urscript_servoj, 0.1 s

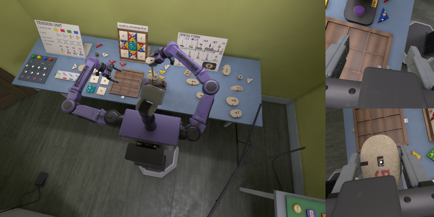R joints 112 18 86 75 -25 -71 -18, 536 101 371, 0 70 -71, 100 0 0, 63. L joints 95 91 91 103 -16 -98 -44, 442 349 248, 7 -70 -71, -100 -9 -1, 92. Torso joints 745. Base. Camera -174 -116 1331, 35 7 -93, 18 -98 -1
servoj([1.9526, 0.3181, 1.4968, 1.3114, -0.4395, -1.2427, -0.3155]) # right
rq_move(83) # right
servoj([1.6539, 1.5796, 1.5880, 1.7930, -0.2795, -1.7148, -0.7658]) # left
rq_move(5) # left
set_torso([0.745])
set_base([0.000, 0.000, 0.0000])

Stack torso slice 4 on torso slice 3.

servoj([1.9076, 0.3359, 1.5004, 1.3496, -0.4930, -1.2044, -0.3255]) # right
rq_move(110) # right
servoj([1.6530, 1.5790, 1.5871, 1.7926, -0.2805, -1.7131, -0.7675]) # left
set_base([0.000, 0.000, 0.0001])
